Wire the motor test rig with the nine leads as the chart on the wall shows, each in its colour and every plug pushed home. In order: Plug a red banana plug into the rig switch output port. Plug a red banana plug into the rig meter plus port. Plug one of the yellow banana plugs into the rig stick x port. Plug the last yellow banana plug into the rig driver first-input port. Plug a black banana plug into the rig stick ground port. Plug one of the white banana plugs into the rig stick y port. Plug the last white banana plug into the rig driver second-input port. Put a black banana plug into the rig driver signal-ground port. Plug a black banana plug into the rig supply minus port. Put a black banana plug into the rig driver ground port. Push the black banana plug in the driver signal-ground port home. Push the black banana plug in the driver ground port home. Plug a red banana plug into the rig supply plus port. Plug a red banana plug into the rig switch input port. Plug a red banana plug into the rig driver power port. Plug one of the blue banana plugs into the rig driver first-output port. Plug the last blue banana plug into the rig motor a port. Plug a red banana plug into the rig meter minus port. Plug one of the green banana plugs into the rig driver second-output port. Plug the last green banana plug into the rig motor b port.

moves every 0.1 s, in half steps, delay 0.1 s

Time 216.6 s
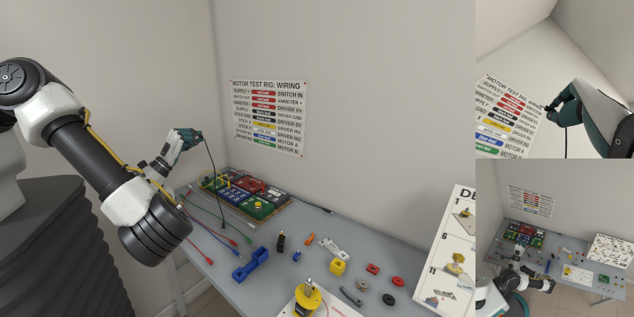C524 R462558430577508563509400502002t515533626i517554626m506545563r490543555l478541551e457567329

R465544536479490535500
R463544537479490535500
R463546537479490535500
R463550537479490535500
R466552538482490535500
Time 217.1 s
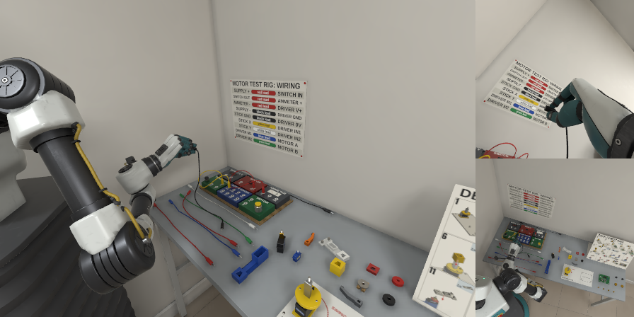C524 R453573439564543564538410522002t515533626i517554626m506545563r490543555l478541551e434581327

R468556536482490535500
R469560535482490535500
R469564532479490535500
R471568531479492535500
R474570529479492535500
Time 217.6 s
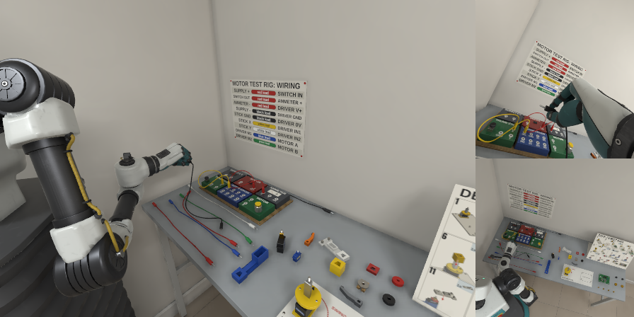C524 R446587447545566560558427537002t515533626i517554626m506545563r490543555l478541551e422586331

R477574529479492535500
R479576528478492533500
R479576528478494533500
R477578526475496533500
R476580527475496533500
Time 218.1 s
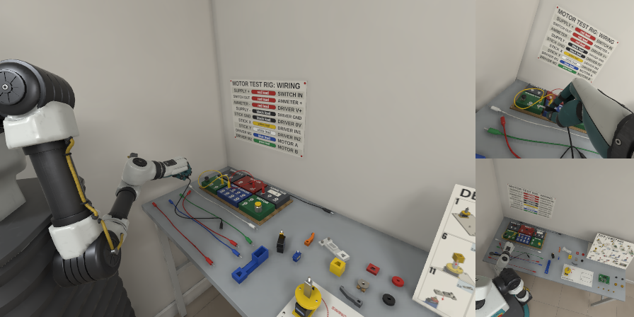C524 R440606453519585549573454551002t515533626i517554626m506545563r490543555l478541551e416589338

R475580530474496531500
R477582532473498530500
R477582532471498528500
R479580528476500524500
R485566520483500517500
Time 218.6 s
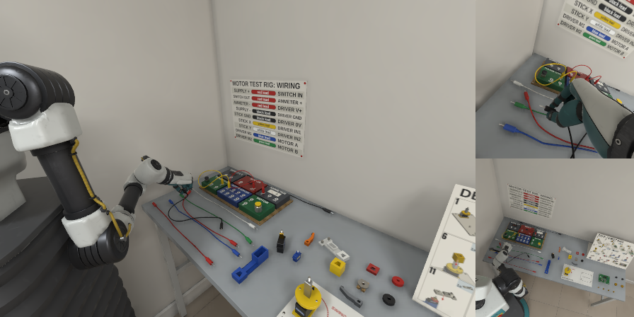C524 R433628460494596529579487560002t515533626i517554626m506545563r490543555l478541551e415592351

R492552512489500509500t500514495
R495536504493498503500
R497522500
R499508498
hold
